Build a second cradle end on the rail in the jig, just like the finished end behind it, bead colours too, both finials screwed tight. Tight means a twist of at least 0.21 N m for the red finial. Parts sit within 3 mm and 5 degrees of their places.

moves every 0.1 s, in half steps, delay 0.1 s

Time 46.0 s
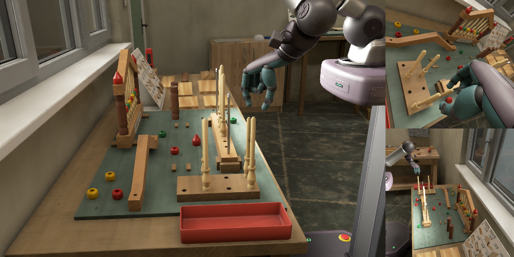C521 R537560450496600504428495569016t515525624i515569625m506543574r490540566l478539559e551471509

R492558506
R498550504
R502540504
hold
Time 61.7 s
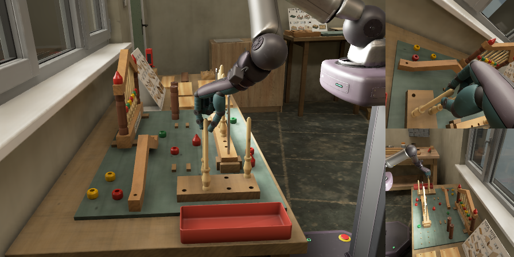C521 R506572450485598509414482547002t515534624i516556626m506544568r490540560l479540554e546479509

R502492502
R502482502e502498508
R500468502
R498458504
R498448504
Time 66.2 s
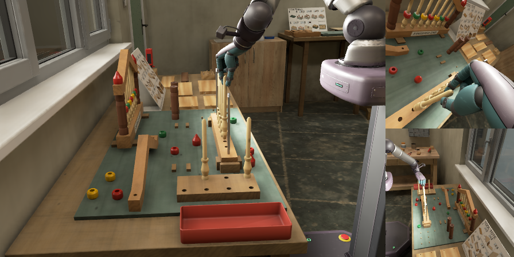C521 R525561519497600506448494585001t516534625i517556626m506544564r490543557l479542552e585459551

R502526502
R502528502
R502520502
hold
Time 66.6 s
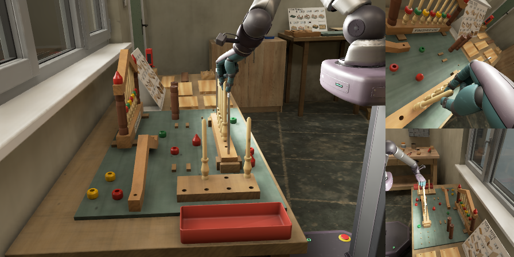C521 R525566519497600505448494585001t516534625i517556626m506544564r490543557l479542552e581461552

R502502500
Rt501508497m500500501r500499501l500499501
Rt501507498i500494499
Rt501506499i500495499
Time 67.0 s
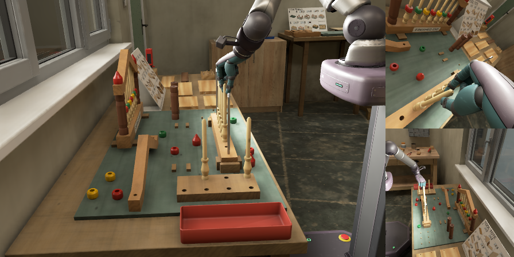C521 R525567519497600505448494585001t515534625i517556625m506544564r490543557l479542552e580462552

Rt500501500i500498499r500501499l500501500
Rt500498500i501501499m500500499l500501499
Rt500496500i500503499
Rt500495500i500505500
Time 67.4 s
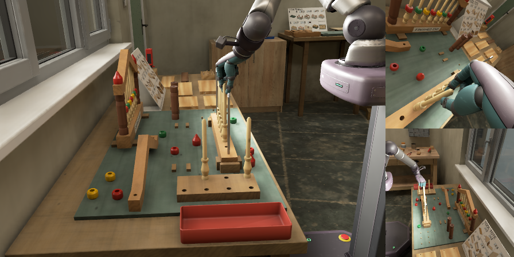C521 R525567519497600505448494585002t515534625i516556626m506544565r490542558l478541553e580462552

Rt500492500i499509500m500500502r500500502l500500501
Rt500496500m500498504r500498506l501498505
Ri499505500m500499507l500499503
Rr500500503l501497504
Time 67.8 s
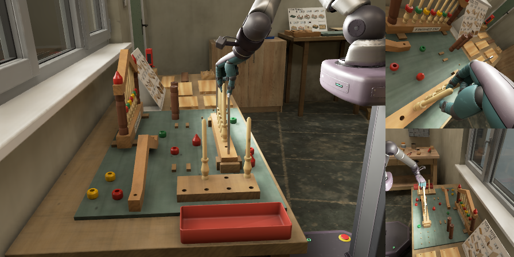C521 R525568519497600505448494585013t515526624i516565625m506544567r490542560l478541554e580462552

Rt500501500m500501504r500500502l501499503
R502496500m500500502r500500502l501499503
R502480498m500500502
R502460496m500500502r500499501l500500501e524480497
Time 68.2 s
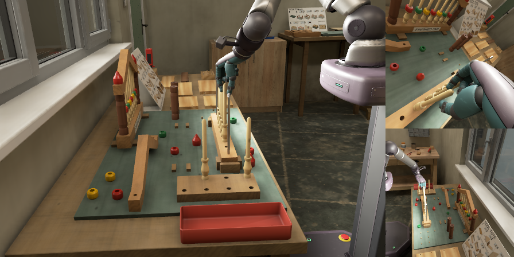C521 R525568519497600505448494585013t515527624i515567625m507543572r490541564l479539558e580462552

R505438486r500499501e534470492
R505428472
R509436436r500500501
R513454402t500499500i500501500
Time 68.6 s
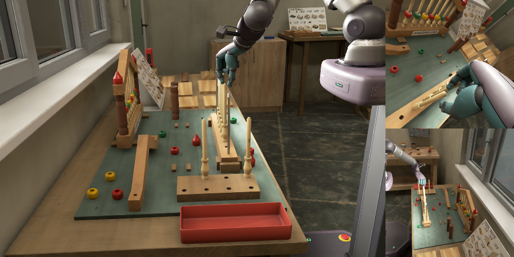C521 R525559517497600505448494585013t515527624i515567625m507543574r490540566l479539559e585457550

R520474379
R526490371t500497500i500502500e431506433
R528508369e415520426
R528524367498500500500e406532416
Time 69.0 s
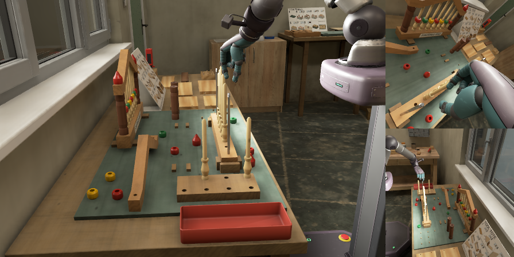C521 R528553499497600506448494585014t515526625i515568625m507543574r490540566l479539559e579455540

R530542371e402540405
R534552379e407548400
R533550395e422548406
R528540417
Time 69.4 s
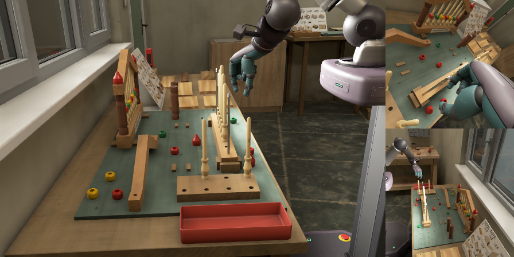C521 R532559476497600505448494585017t515524625i515569625m507543574r490540566l479539559e562461524

R518524449
hold
hold
hold
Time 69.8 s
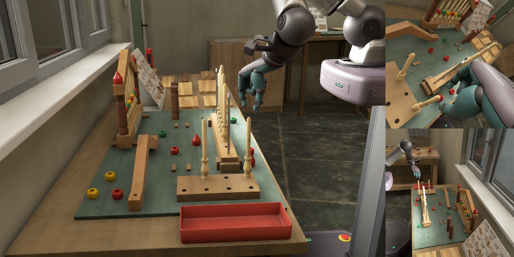C521 R536564465497600505448494585017t515524625i515569625m507543574r490540566l479539559e555467514

R500518506
R498538508
R498554508
R498558506
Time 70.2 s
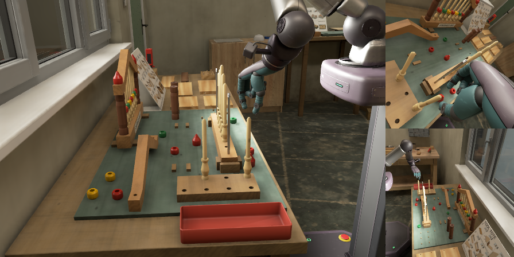C521 R536567465497600505448494585017t515524625i515569625m507543574r490540566l479539559e554468513

R500550502498500502500
R500540500
R502522498
hold
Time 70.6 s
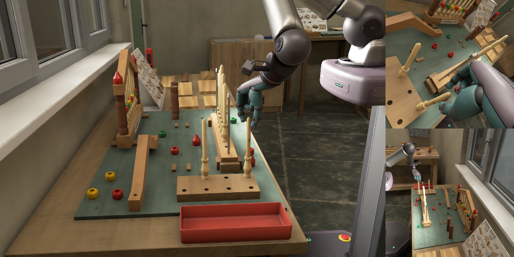C521 R535576466497600504448495585017t515524625i515569625m507543574r490540566l479539559e550473511

hold
Rt500506500i500495500
hold
Rt500506500i500495500
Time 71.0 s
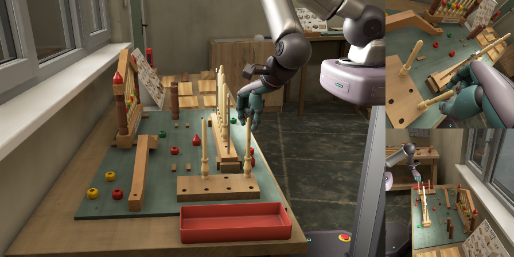C521 R535578465497600504448495585015t515525625i515568625m507543574r490540566l479539559e549474510

Rt500505500i500495500
Rt500505500i500495500
Rt500505500i501495500
Rt500505500i501494500
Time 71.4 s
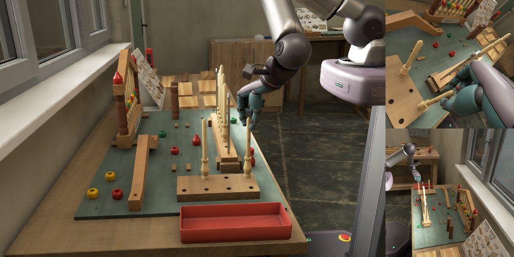C521 R535578465497600504448495585004t515533625i515561626m507543574r490540566l479539559e549474510

Rt500505500i501494500
Rt500503499i500496499
Rt501508497i501493497m500500498r500500498l500501498
Rt501510496i501491496m500500497r500500497l501500497
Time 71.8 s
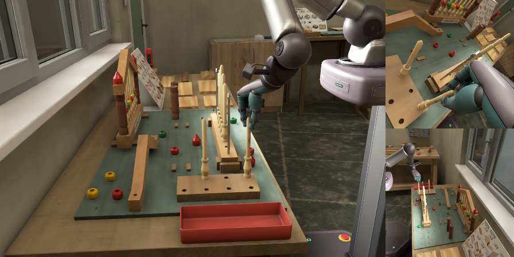C521 R535577465497600504448495585001t515535625i516558626m507543574r490540566l479539559e549474510

Rm500500497l501501497
Rt501511497i502489497m500500497r500500497l501501497
Rm500500497r500500497
Rt501511497m500500497l500500498
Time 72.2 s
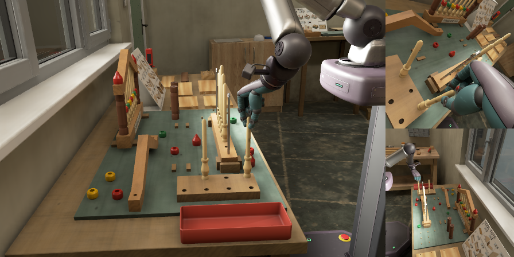C521 R535578465497600504448495585000t515536624i516558625m507543571r490540563l479540556e549474510

Ri501489496m500500497r500500497l500500498
R502498502t501512496m500500497l500500498
R502490502m500500497r500501497l500501498
R502478502
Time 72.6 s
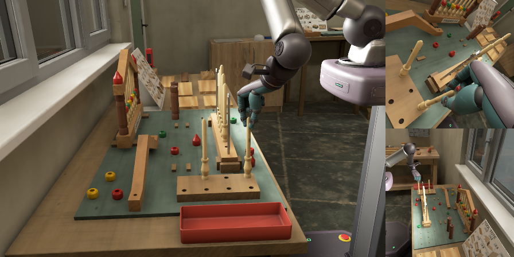C521 R535578465497600504448495585000t515536624i516557626m507543567r490540559l479540553e549474510

R504462504m500500497r500501498l500501499e513482515
R504452504
R502448504
R500450502m500501499r499501499l500501499
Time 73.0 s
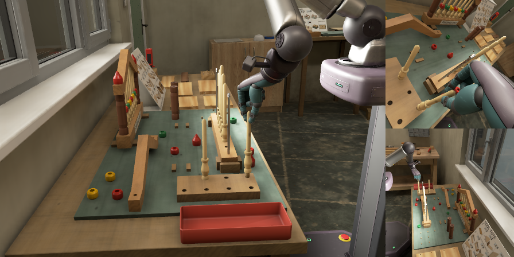C521 R535572466497600504448495585000t515536624i516557626m507544564r490541557l478541552e551471513

R500464502
hold
hold
hold
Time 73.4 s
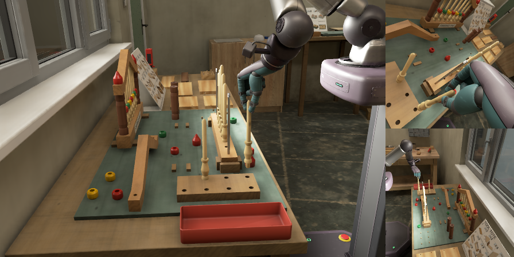C521 R535566466497600504448495585000t515536624i516557626m507545563r490542556l478542551e554467514

R513492531500504500500t502513496i502487495r500501500
R523486563500512500500t502514496i502486495
R531482602500522500500t502514495
R532482622500530500500e560466581
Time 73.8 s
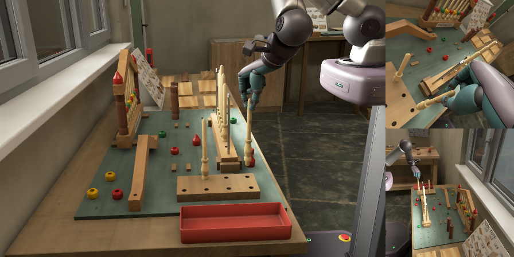C521 R536565468497600504449495586000t515536624i516557626m507545563r490543556l478542551e557465517

R530484632500534500500e570466587
R526484633500536500500e576468586
R522486635500536500500e584468578
R520488637502536500500e587470570
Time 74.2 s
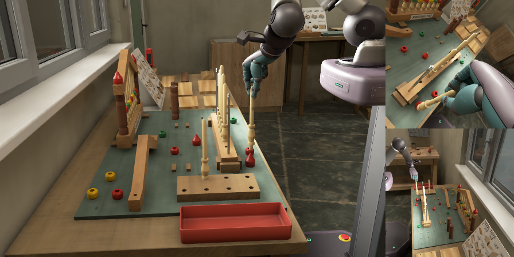C521 R541562491497600505467495594000t515537624i516557626m507545563r490543556l478542551e568459532

R514488639502536500500e589474564
R506484638502538500500e587478556
R500484636500538500500e582484548
R496484634500538500500e572490539
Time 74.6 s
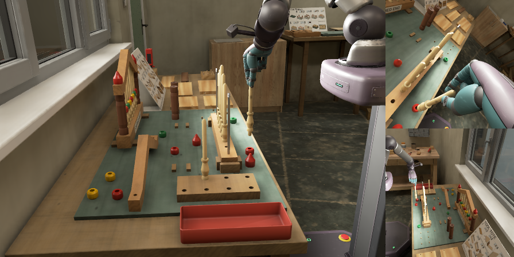C521 R543560515499600505489495599000t515537624i516557626m507545563r490543556l478542551e584454544

R490482632502538500500e561494533
R486480631502540500500e549500530
R478478631502542500500e533508530
R470480631502544500500
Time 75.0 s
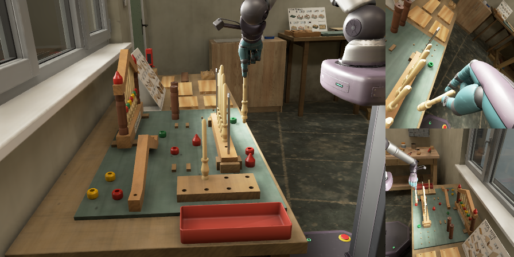C521 R542557538500600505512495599000t515537624i516557626m507545563r490543556l478542551e595453550

R460480626502544500500
R452480618502544500500
R447484606502546500500
R442494591502546500500
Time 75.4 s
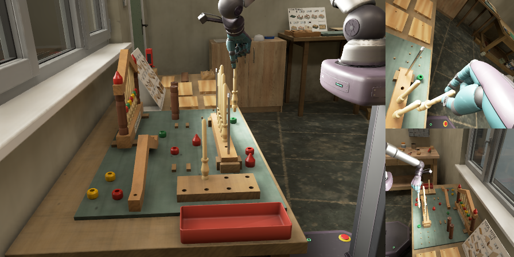C521 R535554560502600505538494592000t515537624i516557626m507545563r490543556l478542551e596456555

R441518573502544500500
R445540554502538502500e433572529
R465558530502526502500e445564525
R483560513
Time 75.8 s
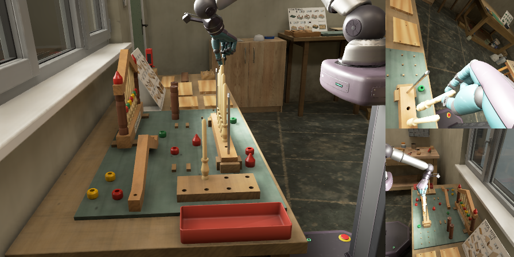C521 R526554574504600505558494581000t515537624i516557626m507545563r490543556l478542551e586466560

R498540502
R500520498
hold
hold
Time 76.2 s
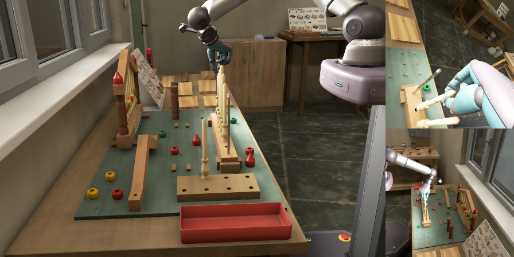C521 R523564576504600505565494576000t515537624i516557626m507545563r490543556l478542551e582472563

hold
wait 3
R502498496
hold
hold
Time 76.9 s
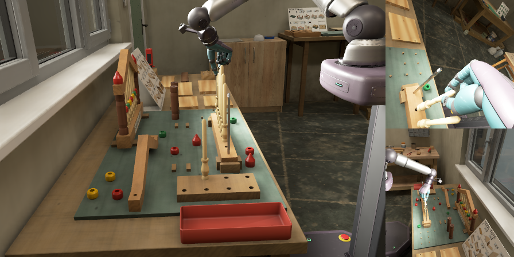C521 R522564576503600505565494576000t515537624i516557626m507545563r490543556l478542551e581472563

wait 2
R504504500
R506508500
R506516500
R504518498
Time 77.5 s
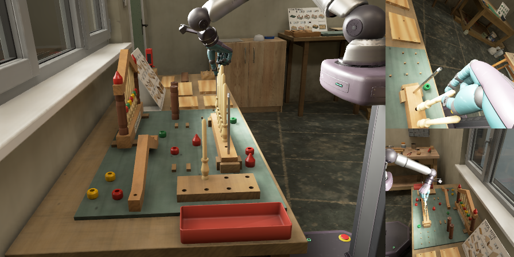C521 R523564576503600505565494576000t515537624i516557626m507545563r490543556l478542551e581472563

R502522496
R502524496
R502528498
R500528500
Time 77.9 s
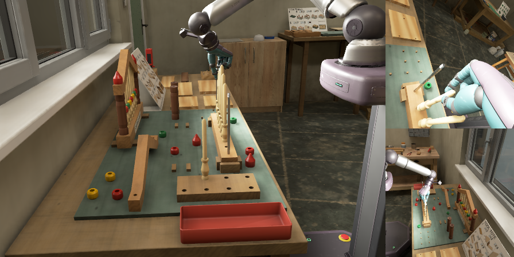C521 R523568576503600505565494576000t515537624i516557626m507545563r490543556l478542551e580474563

R500520500
R500510500
hold
Rt503513496i503485495
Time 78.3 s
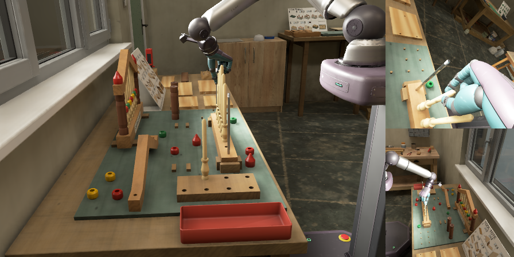C521 R523572576503600505565494576000t515537624i516557626m507545563r490543556l478542551e579476564

hold
Rt502510497i502489496
Rt500504499i500497499
Rt499499500i499502500
Rt499497500i499503500
Rt500495500i499505500
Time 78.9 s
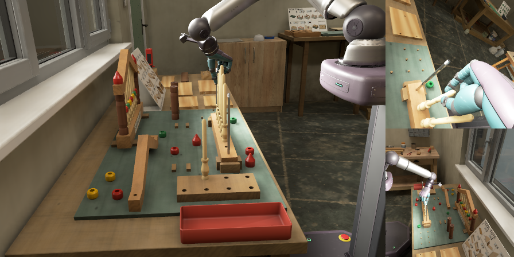C521 R523572576503600505565494576002t516535625i516559626m507545563r490543556l478542551e579476564

Rt500491499i499509499m500501503r500499502l500498503
Rt500494500i499507500m500499504r500498506l501497505
Ri500503500m499499508r500499504l500499503
Rm499500505l501499505
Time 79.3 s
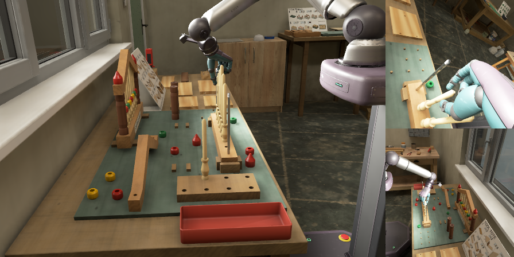C521 R523573576503600505565494576013t515528624i515567626m507544566r490541560l478540554e579476564

Rm500500504r500500502
R502496498m500500502l501499504
R502480498m500500502r500500502
R504460498m500500502r500500502
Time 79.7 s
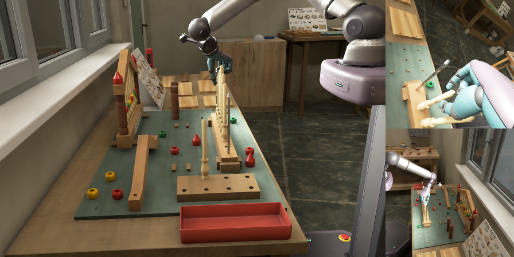C521 R523572576503600505565494576013t515527625i516566626m506544571r490541563l479539559e579476564

R502432498m500500502r500500502
R498416492500498500500m500500502
R487420473500486500500r500499501
R476436453498474500500r500499501
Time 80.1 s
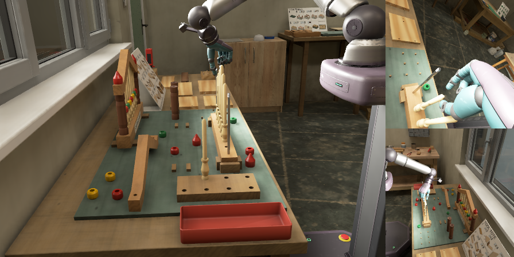C521 R522561575503600505564494576013t515527625i516566626m506544574r490541565l479539559e582471562

R473458433498462500500e501476478
R474472421500456500500t500499500i500501500r500500501
R480482407500452500500
R483488395500452500500
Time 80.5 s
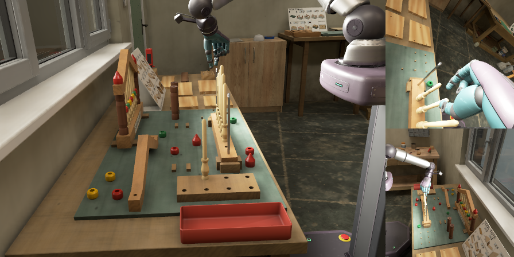C521 R518554566502600505549494587013t515527625i516567626m506544574r490540566l479539559e583466558

R484492381500454500500t500499500
R482498373500454500500t500499500i500501500
R482502369500456500500e468498466
R486506371498458500500t500499500i499501500e463504468
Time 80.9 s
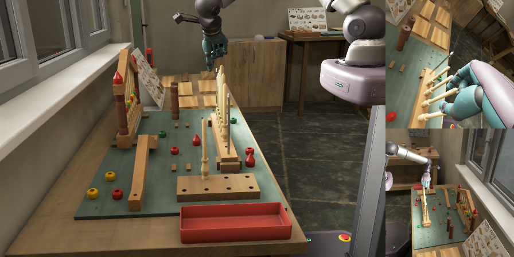C521 R514553543501600506519494598015t515526625i516568626m506544574r490540566l479539559e580462552

R490510367498460500500e458508466
R494512364498462500500t500499500i500501500e450510458
R494514362500464500500i500501500e444514451
R496514362500466500500
